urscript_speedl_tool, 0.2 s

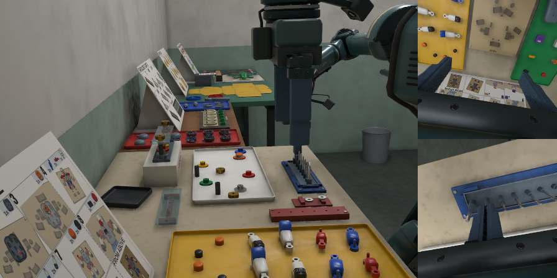R 239 367 1217, 0 100 0, 2 0 -100, 3. L 94 124 527, 0 100 0, -1 0 -100, 110. Base. Camera 429, -1 26 97, 100 4 0

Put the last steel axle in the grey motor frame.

speedl(in_tool([0.000, 0.000, 0.000, 0.00, 0.00, 0.00]), a=5) # right
rq_move(216) # right
speedl(in_tool([0.000, 0.000, 0.000, 0.00, 0.00, 0.00]), a=5) # left
rq_move(0) # left
set_base([0.000, 0.000, 0.00])
